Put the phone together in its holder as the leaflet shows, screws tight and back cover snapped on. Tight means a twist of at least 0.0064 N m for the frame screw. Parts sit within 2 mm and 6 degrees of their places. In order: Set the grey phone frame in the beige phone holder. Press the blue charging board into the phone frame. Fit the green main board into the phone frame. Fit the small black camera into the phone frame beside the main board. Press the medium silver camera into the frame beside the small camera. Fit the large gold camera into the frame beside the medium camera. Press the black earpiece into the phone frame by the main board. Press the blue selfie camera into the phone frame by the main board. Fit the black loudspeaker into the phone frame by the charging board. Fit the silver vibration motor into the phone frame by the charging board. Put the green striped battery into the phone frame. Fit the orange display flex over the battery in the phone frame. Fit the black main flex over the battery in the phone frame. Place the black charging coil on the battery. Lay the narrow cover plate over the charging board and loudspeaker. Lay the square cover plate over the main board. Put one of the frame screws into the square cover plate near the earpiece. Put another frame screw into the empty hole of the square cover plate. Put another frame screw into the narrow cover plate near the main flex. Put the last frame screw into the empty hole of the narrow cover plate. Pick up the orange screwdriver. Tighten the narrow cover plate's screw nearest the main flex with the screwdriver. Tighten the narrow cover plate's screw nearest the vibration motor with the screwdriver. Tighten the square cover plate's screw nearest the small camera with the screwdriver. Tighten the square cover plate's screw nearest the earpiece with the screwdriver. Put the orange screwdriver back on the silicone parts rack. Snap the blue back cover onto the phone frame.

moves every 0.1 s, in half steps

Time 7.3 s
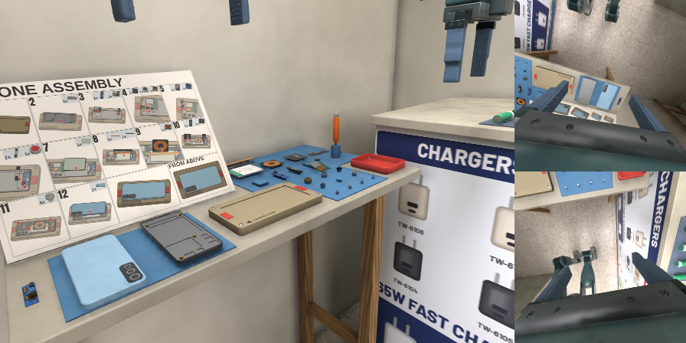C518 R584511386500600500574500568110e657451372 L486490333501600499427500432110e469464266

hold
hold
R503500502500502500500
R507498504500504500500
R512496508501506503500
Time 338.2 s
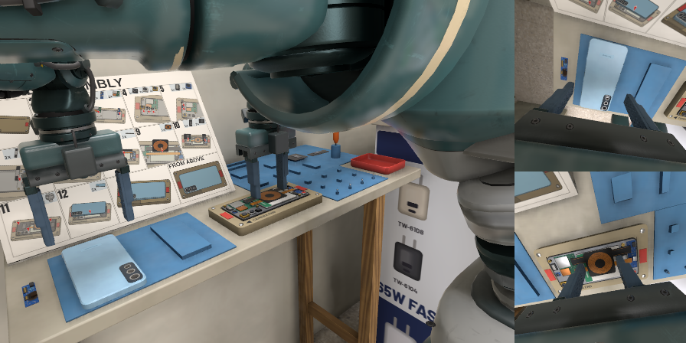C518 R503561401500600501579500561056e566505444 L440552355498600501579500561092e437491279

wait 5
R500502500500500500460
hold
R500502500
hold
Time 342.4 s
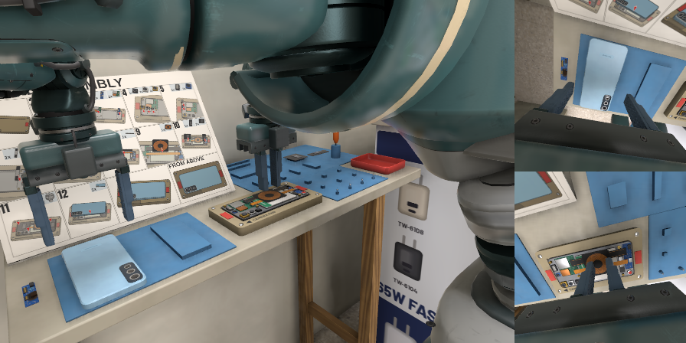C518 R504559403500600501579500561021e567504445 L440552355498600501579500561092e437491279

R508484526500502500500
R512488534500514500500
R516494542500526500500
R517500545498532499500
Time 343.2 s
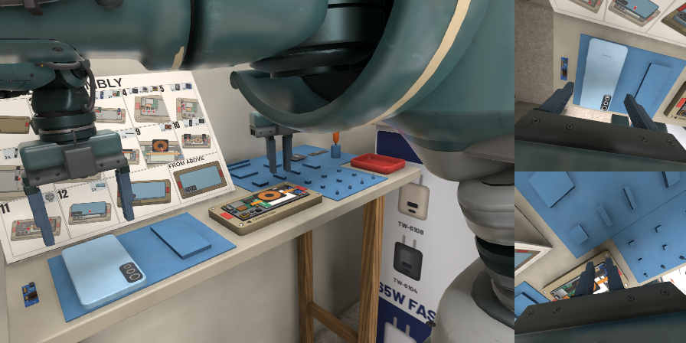C518 R510556421500600500596500527021e579502450 L440552355499600501579500561092e437491279

R517500545501534498500
R517500545501534498500
R517500545500534500500
R518500546500534500500
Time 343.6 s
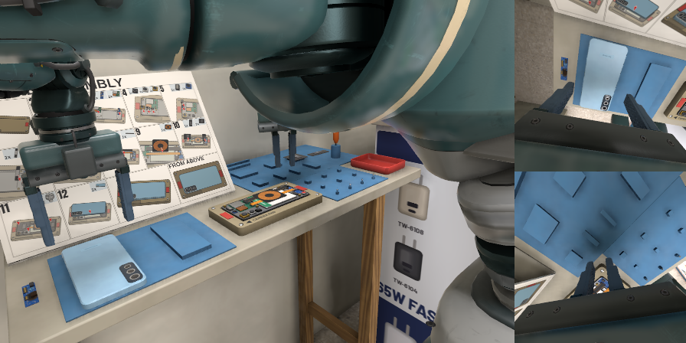C518 R513556431500600500600500502021e586502452 L440552355499600501579500561092e437491279

R518500546500534500500
R517500545500534500500
R517500545500534500500
R517498545501534498500
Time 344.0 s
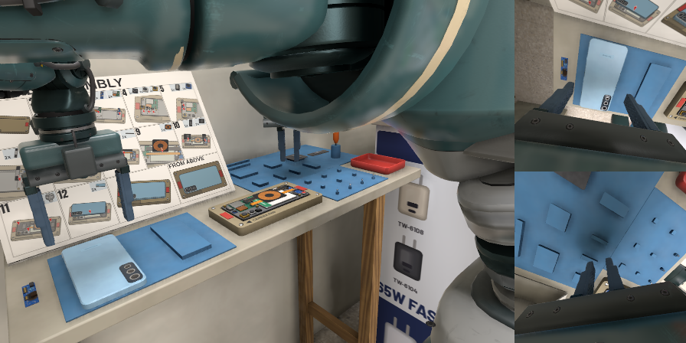C518 R517556441500600500597499477021e591502453 L440552355499600501579500561092e437491279

R517498545501534498500
R517498545500534500500
R518498546500532500500
R518500546500532500500
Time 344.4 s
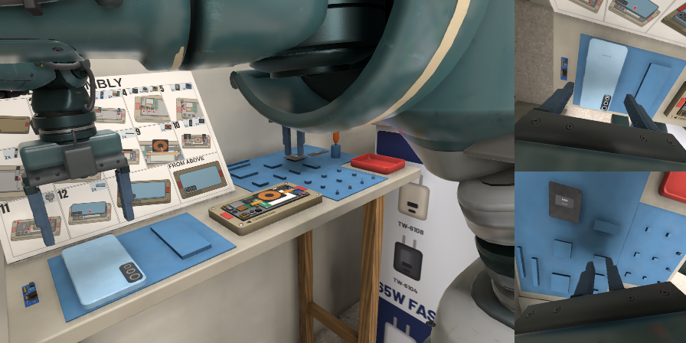C518 R520556450501600499589499454021e596502453 L440552355498600501579500561092e437491279

R517500545500534500500
R517500545500534500500
R518498546500534500500
R519500544500534500500
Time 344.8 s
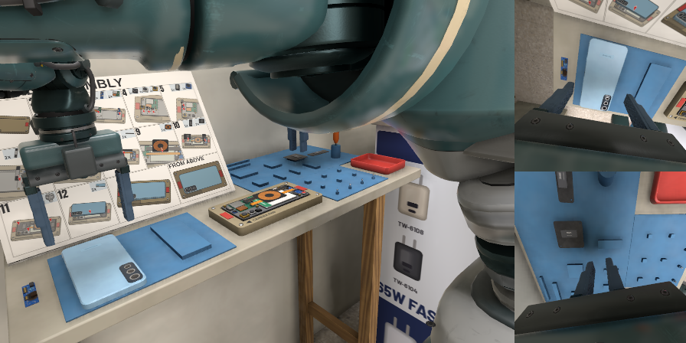C518 R523556459501600499577499436021e599501454 L440552355498600501579500561092e437491279

R518500543501534498500
R515498544501534498500
R514496545500532500500
R515500544500520500500
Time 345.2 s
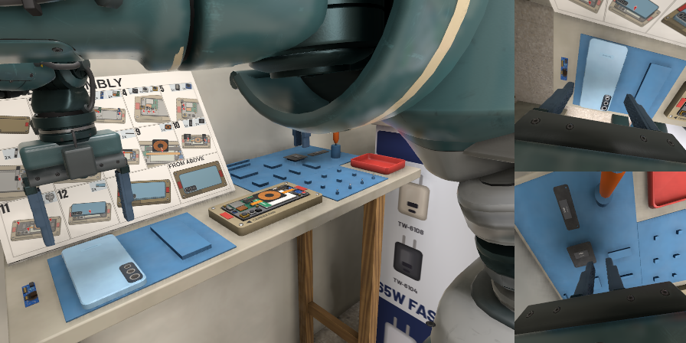C518 R527555470501600499557498418021e601501454 L440552355498600501579500561092e437491279

R518504543
R519504542
R518502543
R518502543
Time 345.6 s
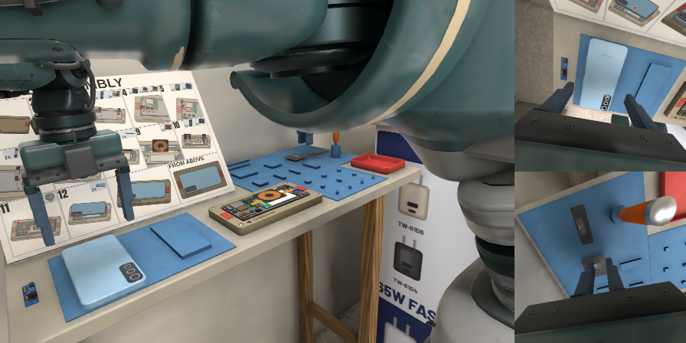C518 R531556479501600499556498417021e602501454 L440552355498600501579500561092e437491279

R518504543
R519504542
R517504540
R519510532
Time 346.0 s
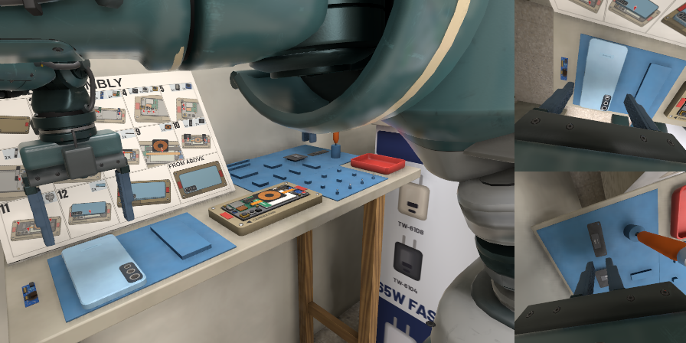C518 R535557487501600499556498417021e602500454 L440552355498600501579500561092e437491279

R520514523
R524518518
R520516517
R512510511
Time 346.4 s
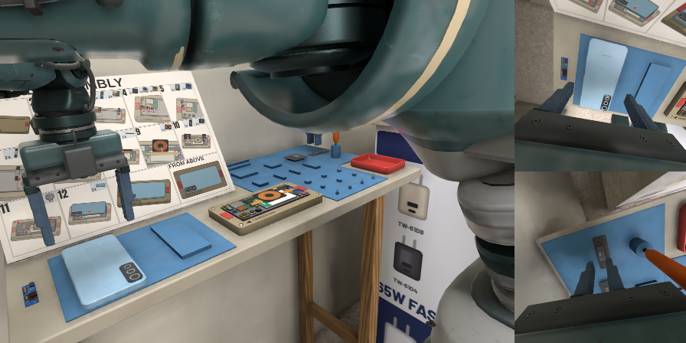C518 R539560492501600499556498417021e604502454 L440552355498600501579500561092e437491279

hold
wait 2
R503502500
R503506500
R506510499
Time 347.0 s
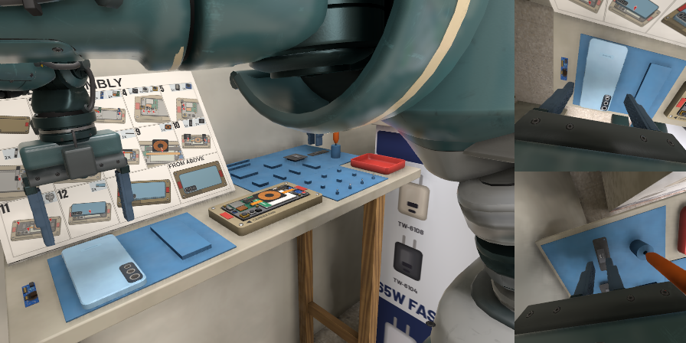C518 R540561492501600499556498417021e605502453 L440552355499600501579500561092e437491279

R506510499
R506510499
R504512501
R504510501
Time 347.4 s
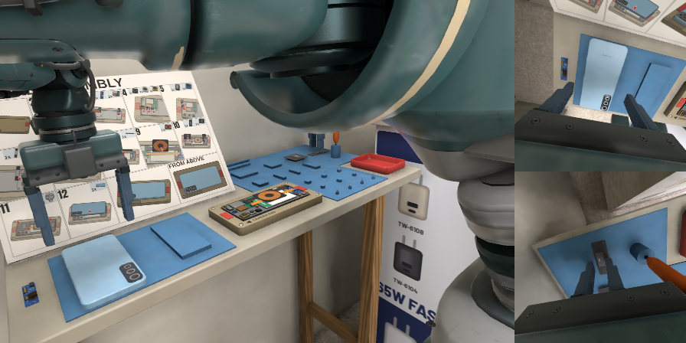C518 R541563492501600499556498417021e606503453 L440552355498600501579500561092e437491279

R504508501
R502506501
R502504501
hold
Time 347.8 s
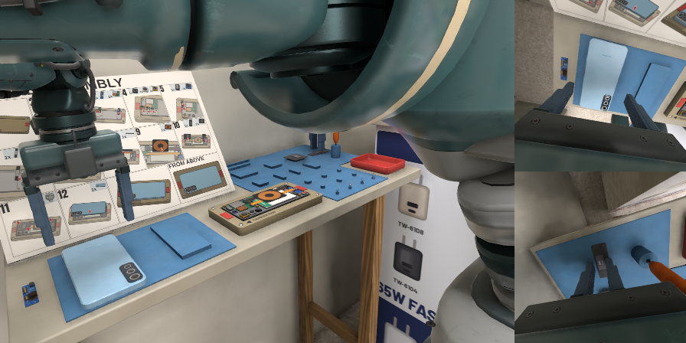C518 R541565492501600499556498417021e606503453 L440552355498600501579500561092e437491279

R501502498
hold
hold
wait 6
R500500500500500500497
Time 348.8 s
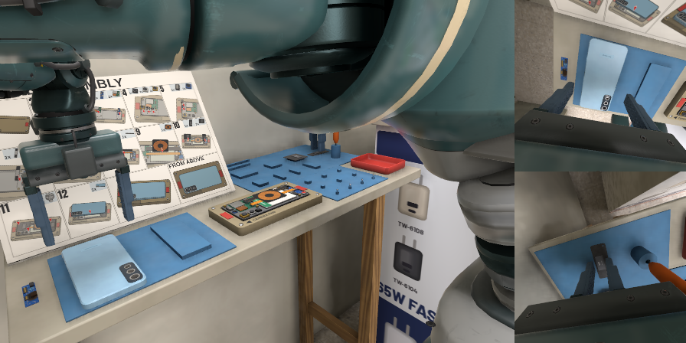C518 R542565492501600499556498417021e606503453 L440552355498600501579500561092e437491279

R502502501
R502504501
hold
R501504498
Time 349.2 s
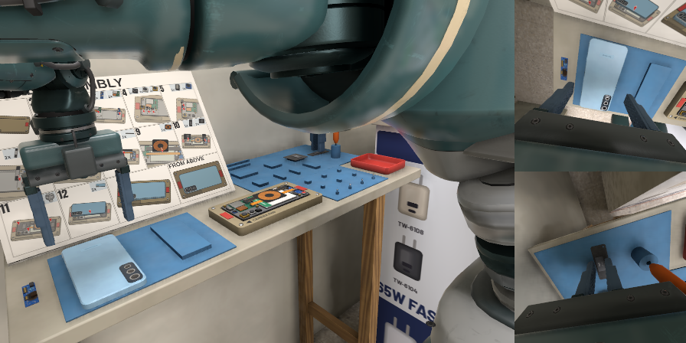C518 R542565492501600499556498417018e606504453 L440552355498600501579500561092e437491279

R501504498502500501500
hold
R500502500
R498502499
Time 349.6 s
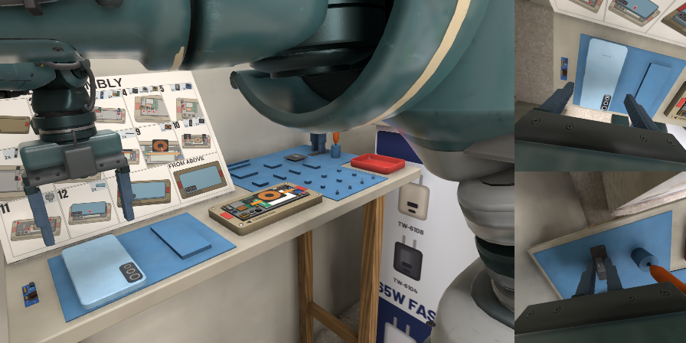C518 R542566492501600500556499417018e607504453 L440552355498600501579500561092e437491279

hold
R500502500
hold
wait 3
R499502502
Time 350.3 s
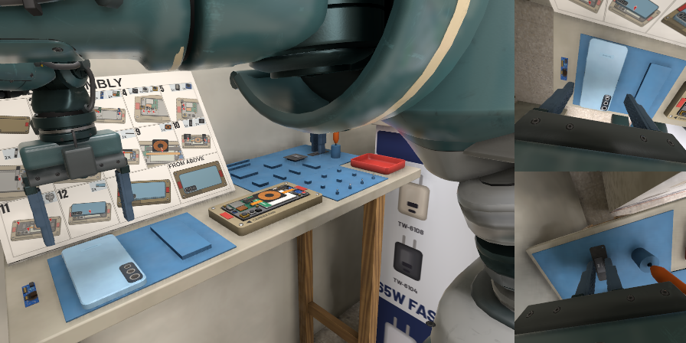C518 R542566492501600500556499417018e607504453 L440552355498600501579500561092e437491279

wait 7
R498502499
hold
R500500500
hold
R500500500
hold
hold
hold
R500500500500500500493
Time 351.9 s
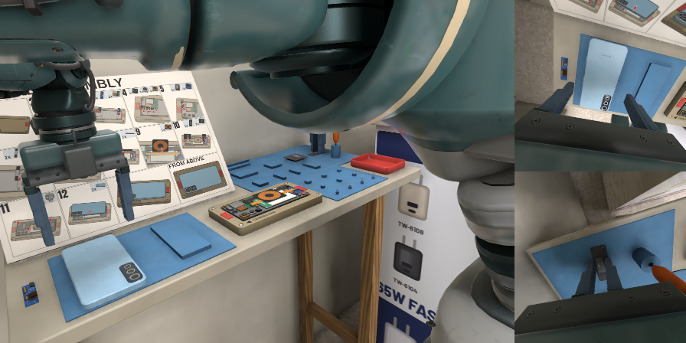C518 R542567492501600500556499417018e606504453 L440552355498600501579500561092e437491279

hold
hold
hold
R498500499
R498500499500500500496
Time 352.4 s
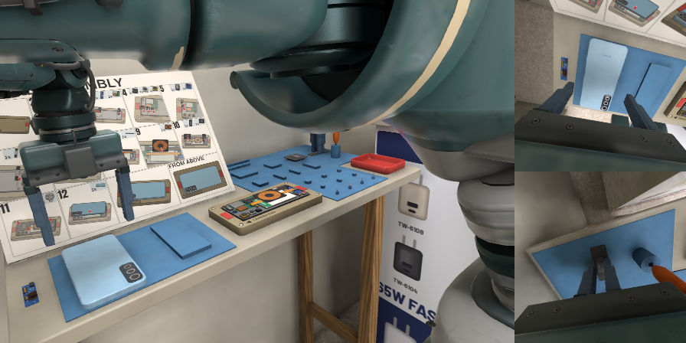C518 R542567492501600500556499417014e606504453 L440552355498600501579500561092e437491279

R500500500500500500505
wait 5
R500496500
R500492500
R500490500
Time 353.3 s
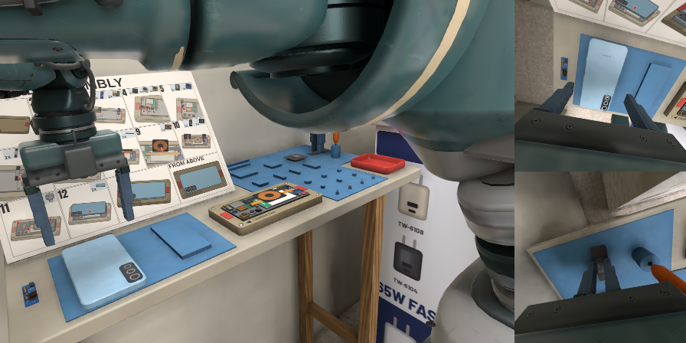C518 R542566492501600500556499417014e607504453 L440552355498600501579500561092e437491279

R500490500
R499486502
R499480502
R499478502
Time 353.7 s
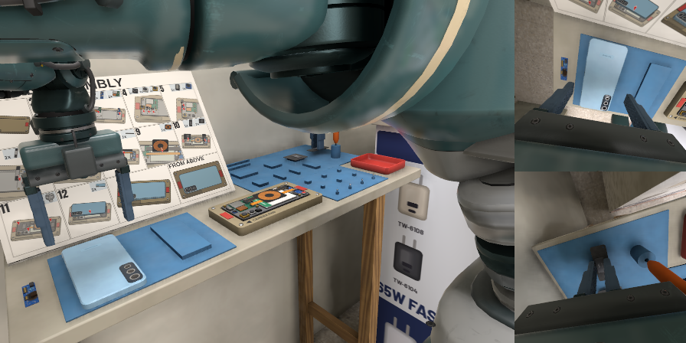C518 R541563492501600500556499417014e607503453 L440552355498600501579500561092e437491279

R497476500
R496476499
R495476496
R496476495
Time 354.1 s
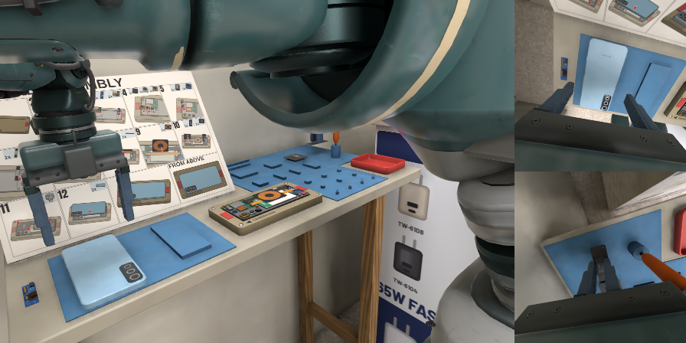C518 R541559492501600500556499417014e606501454 L440552355498600501579500561092e437491279

R494476491
R491486476500512500500
R488496459500524500500
R487500448500530500500
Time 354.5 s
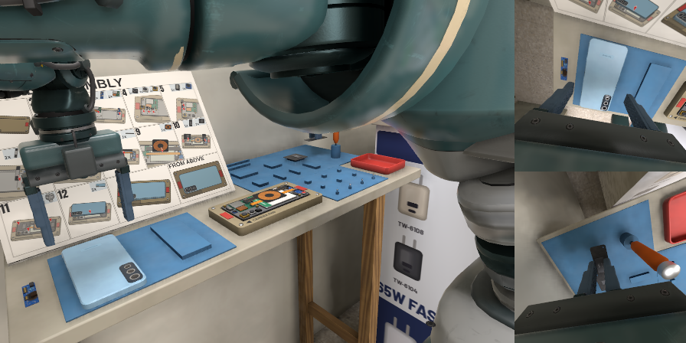C518 R539555487501600500549500413014e608500454 L440552355499600501579500561092e437491279

R485500446500530500500
R484500448500530500500
R483500450497530500500
R484500451497530500500
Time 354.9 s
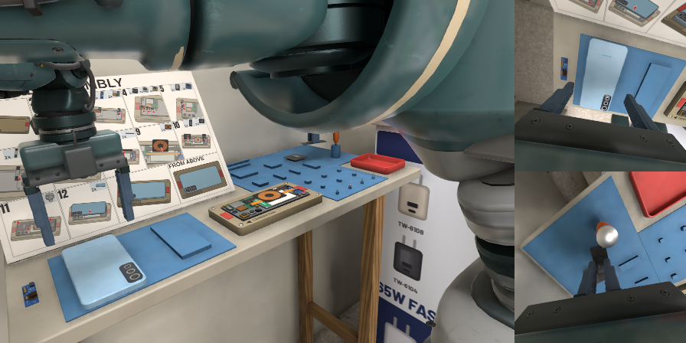C518 R536555476500600500528500404014e609501453 L440552355499600501579500561092e437491279

R485500449500530500500
R485502446500532500500
R483502445500532500500
R480504443500532500500
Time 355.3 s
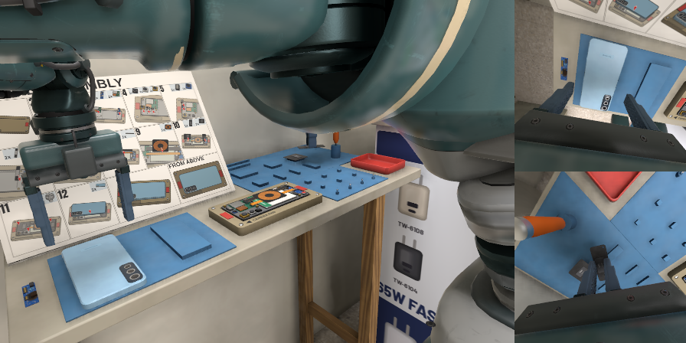C518 R533555465500600500505500400014e608502453 L440552355498600501579501561092e437491279

R480502443500532500500
R481504441498532499500
R482504444498532499500
R482506444500530500500
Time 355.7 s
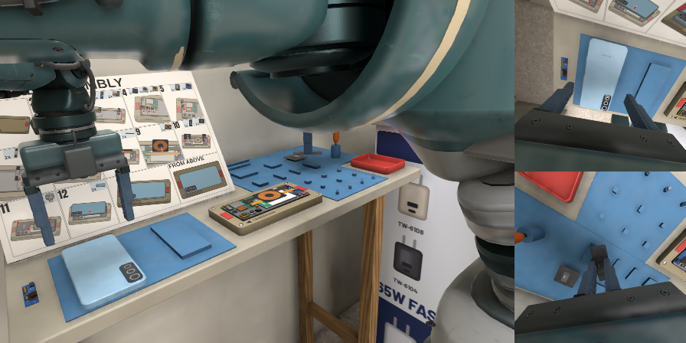C518 R529556453501600499482500402014e605504453 L440552355498600501579501561092e437491279

R482504444500530500500
R482504444499532502500
R482504444499532502500
R483504445500532500500
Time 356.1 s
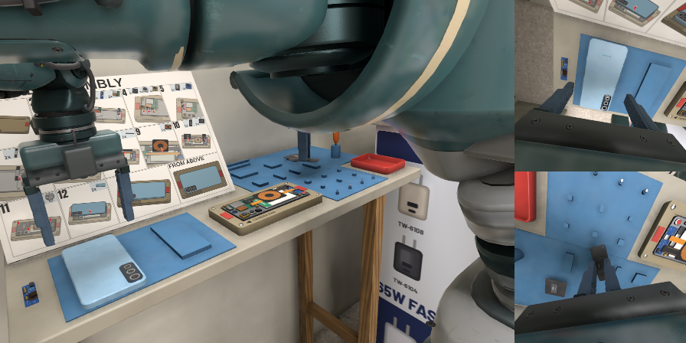C518 R525557441500600499460499409014e600506453 L440552355498600501579501561092e437491279

R482504444498532499500
R482504444500532500500
R482502444500532500500
R481502441500532500500
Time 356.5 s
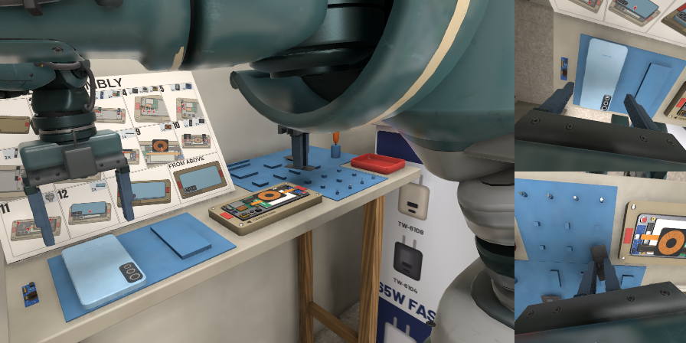C518 R522557431500600500442499419014e594509452 L440552355498600501579501561092e437491279

R480502443500532500500
R482504444500532500500e462506491
R484504448500528500500
R487502460500518500500
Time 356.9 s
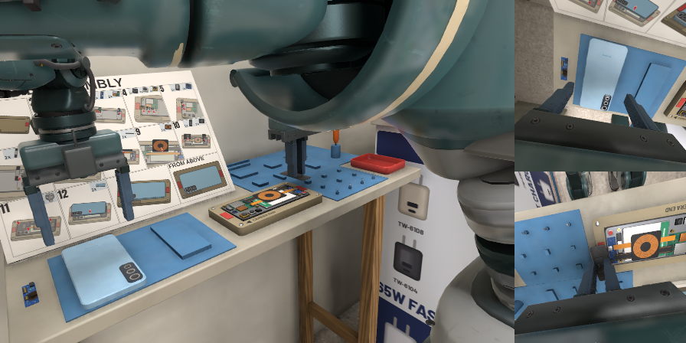C518 R518558418500600500423500436014e585511450 L440552355498600501579501561092e437491279

R493504470
R495506476
R496506479
R495504486
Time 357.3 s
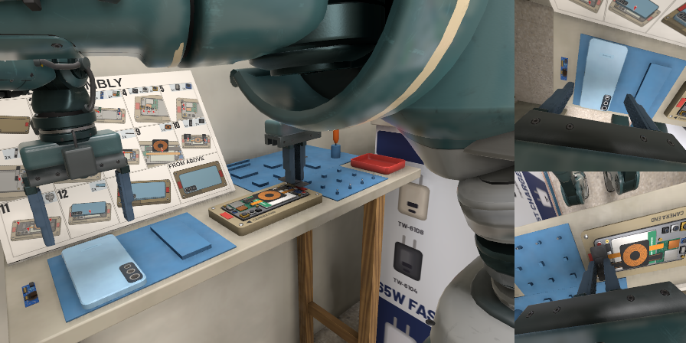C518 R517559413500600500421500439014e582512449 L440552355499600501579501561092e437491279

R496504492
R498506496
R498506499
R498506499
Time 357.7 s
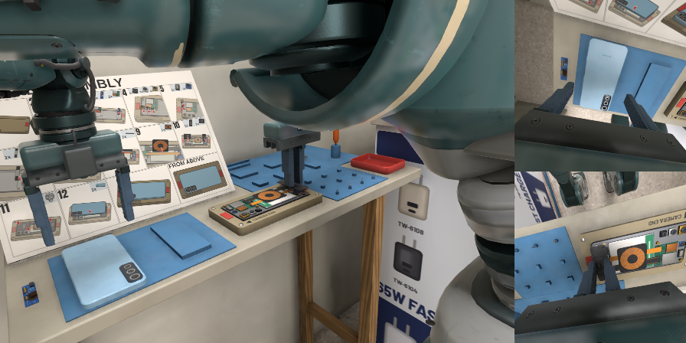C518 R516560411500600500421500439014e581513448 L440552355498600501579500561092e437491279

R498506499
hold
hold
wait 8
R501502498
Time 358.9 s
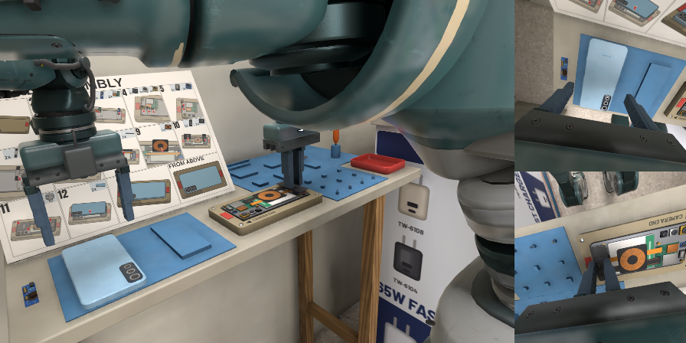C518 R516561411500600500421500438014e581513448 L440552355498600501579500561092e437491279

hold
R500504497
hold
hold
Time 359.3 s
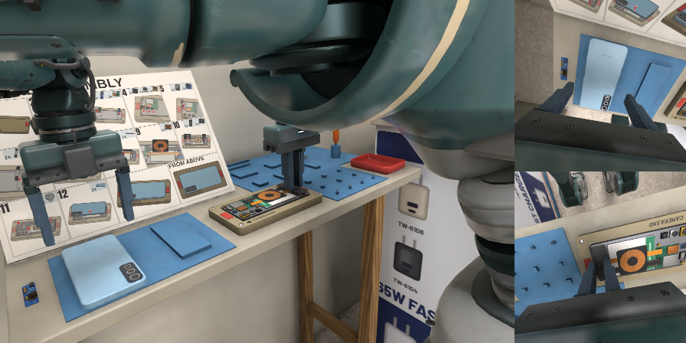C518 R516561411500600500421500438014e580514448 L440552355498600501579500561092e437491279

R500502500
hold
R500504500
hold
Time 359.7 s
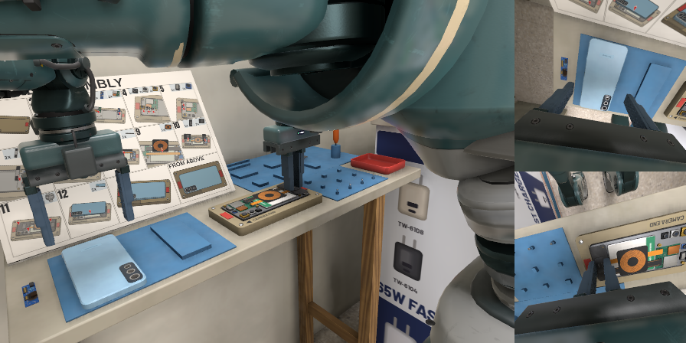C518 R516562411500600500421500438014e580514448 L440552355498600501579500561092e437491279

R500502500
R500502500
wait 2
R501502498
hold
R500500500
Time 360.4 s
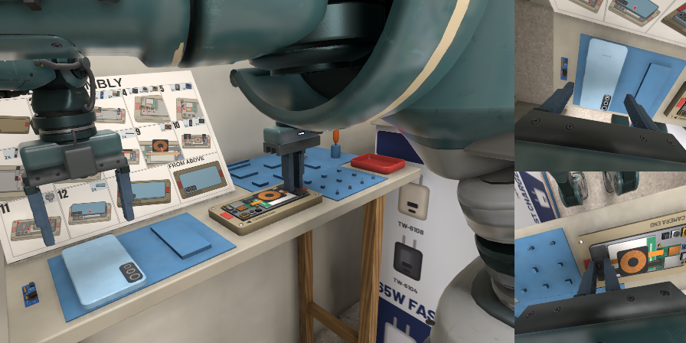C518 R516562411500600500421500438014e581514448 L440552355498600501579500561092e437491279

hold
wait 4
R500500500500500500514
R498500499500500500508
hold
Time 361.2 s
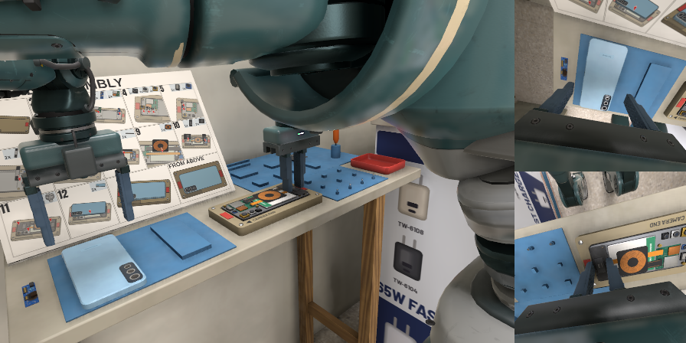C518 R516562411500600500421500438022e580514448 L440552355498600501579500561092e437491279

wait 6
R501498498
R501496498
R500494500
R500494500
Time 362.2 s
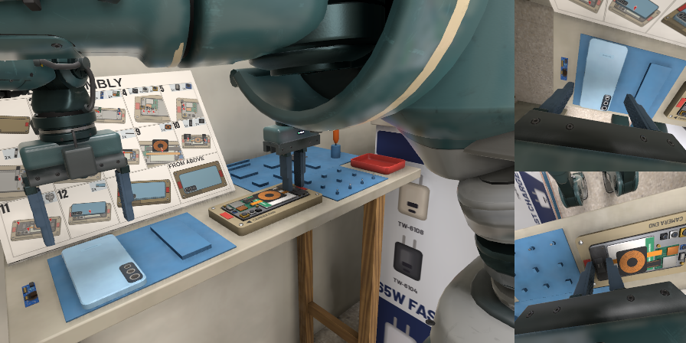C518 R516561410500600500421500438022e580514448 L440552355498600501579500561092e437491279

R500494500
hold
hold
hold
R500494500
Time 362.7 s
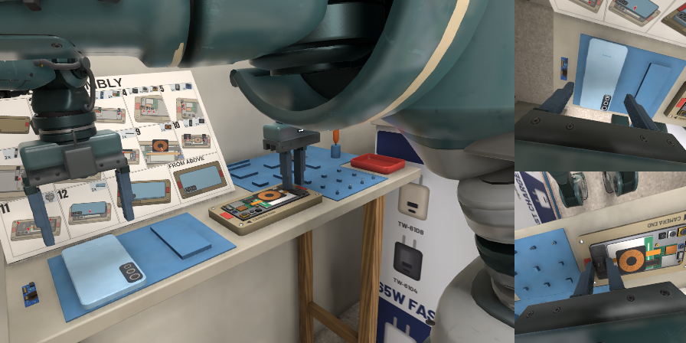C518 R516561410500600500421500438022e580513448 L440552355498600501579500561092e437491279

R500486503
R502486511
R504490521
R505492526
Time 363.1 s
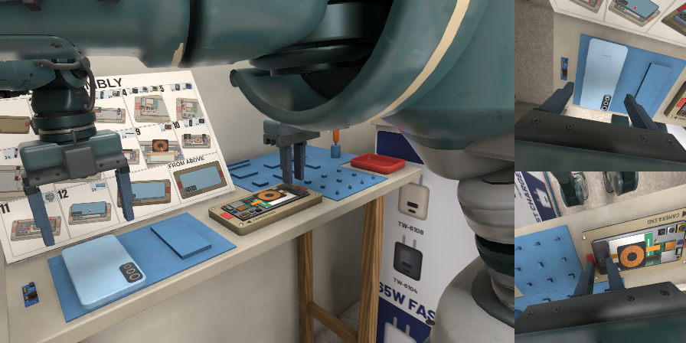C518 R516558412500600500421500438022e581512449 L440552354499600501579500561092e437491279

R506494529
R506498542
R508500556
R512500564
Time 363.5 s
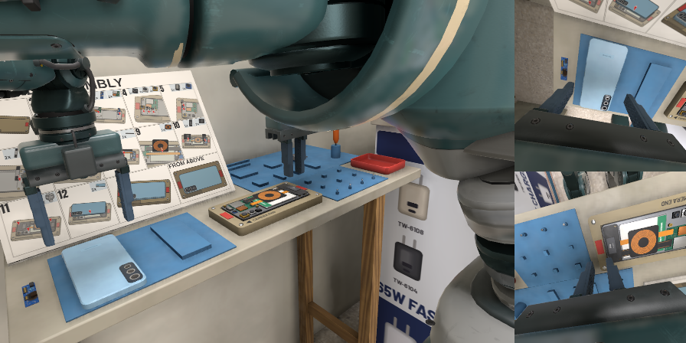C518 R518557421500600500421500438022e586510450 L440552355499600501579500561092e437491279

R512500564
R512502564
R511504563
R509502564
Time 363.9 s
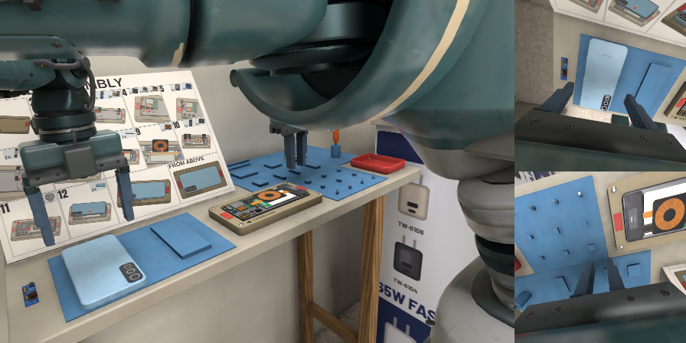C518 R520558435500600499421500438022e593509452 L440552355499600501579500561092e437491279

R510502567
R511502566
R511502566
R511502566
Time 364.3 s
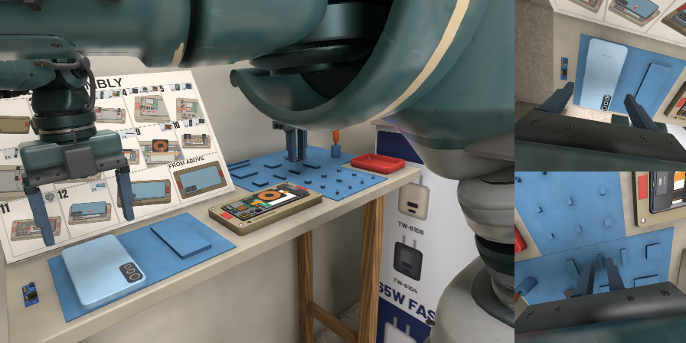C518 R522558449500600499421500438022e598507452 L440552355498600501579500561092e437491279

R512502564
R511502563
R508502563
R508502563
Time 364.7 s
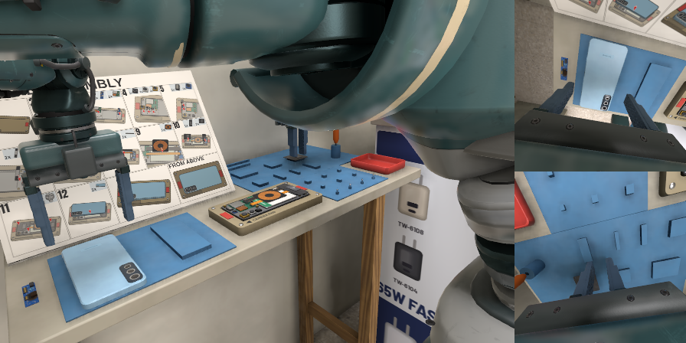C518 R524559461500600499421500438022e599506453 L440552355498600501579500561092e437491279

R510502560501502498500
R510506547
R506510532
R504512525
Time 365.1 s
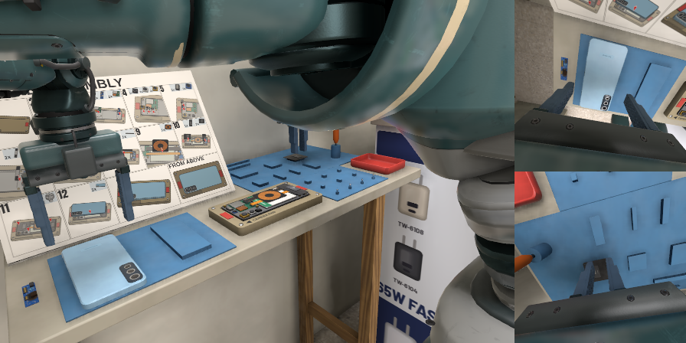C518 R526560473501600499421500439022e599506453 L440552355498600501579500561092e437491279

R505512524
R504512515
R502510507
R500508503
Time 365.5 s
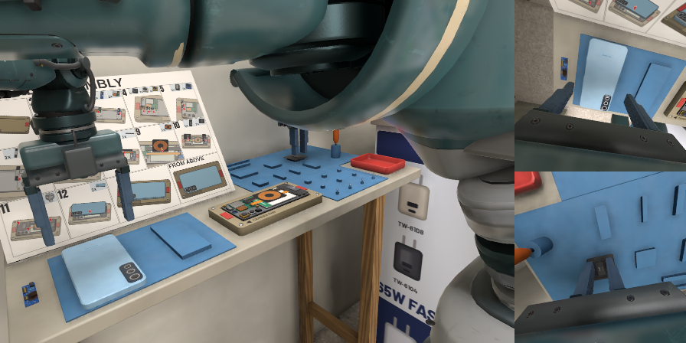C518 R527562476501600500421500439022e599506453 L440552355498600501579501561092e437491279

R500506503
R500504503
hold
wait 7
R499502502
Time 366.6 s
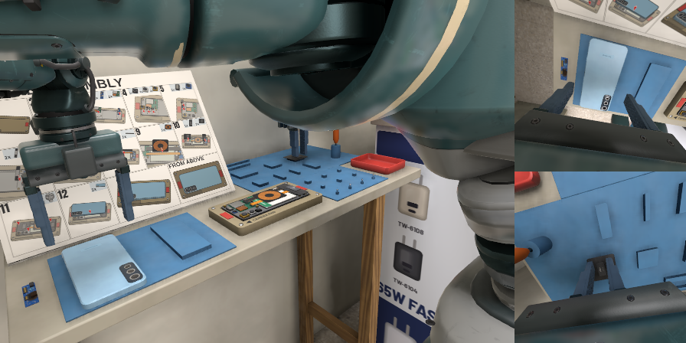C518 R527563477501600500421500439022e599507453 L440552355498600501579500561092e437491279

R496504505
R495504506
R495504506499498502500
R497502508
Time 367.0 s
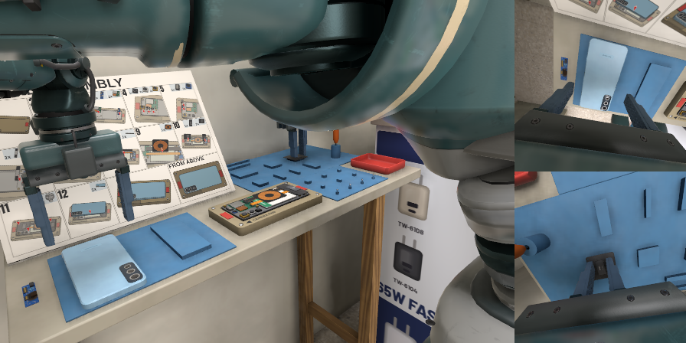C518 R526564478501600500421500439022e598507452 L440552355498600501579500561092e437491279

R498502506
R498502503
R497504500
hold
